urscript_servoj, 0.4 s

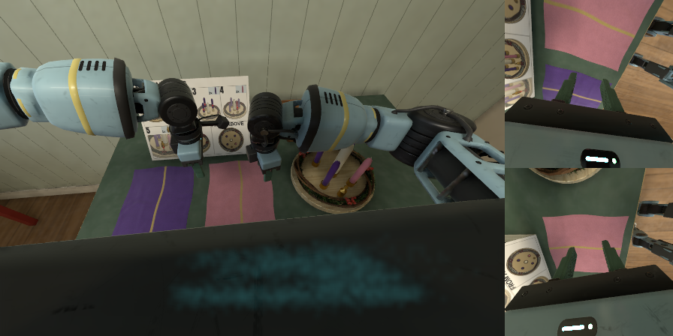R joints 83 24 -84 105 -108 95 -21, 410 -74 170, 6 -5 -100, -98 -18 -5, 48. L joints 109 28 -111 104 95 -72 -13, 425 109 194, 0 0 -100, -100 -6 0, 45. Torso joints 511. Base. Head -6 54. Camera 93 -7 626, 58 -6 -81, -10 -99 0
servoj([1.4523, 0.4242, -1.4706, 1.8361, -1.8858, 1.6565, -0.3658]) # right
rq_move(144) # right
servoj([1.9024, 0.4804, -1.9436, 1.8122, 1.6561, -1.2546, -0.2224]) # left
rq_move(151) # left
set_torso([0.511])
set_base([0.000, 0.000, 0.0000])
set_head([-0.1008, 0.9475])

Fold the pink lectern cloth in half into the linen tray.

servoj([1.4414, 0.4374, -1.4120, 1.7298, -1.8222, 1.6452, -0.2935]) # right
servoj([1.8611, 0.4227, -1.9424, 1.7386, 1.6343, -1.2387, -0.3118]) # left
rq_move(148) # left
set_base([0.000, 0.000, -0.0001])
